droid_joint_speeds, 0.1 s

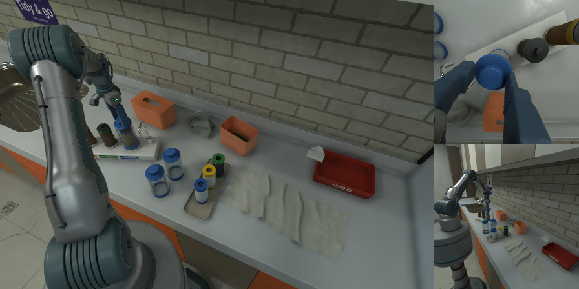R joints -49 47 81 0 52 59, 457 490 211, 0 0 -100, 18 98 0, 56. Torso joints 391. Base. Camera 49 -263 901, 56 33 -76, 53 -85 1

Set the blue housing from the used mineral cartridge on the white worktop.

[0.06, 0.02, -0.03, 0.01, 0.01, 1.36, 0.37, 0.000, 0.000, 0.000, 0.00]
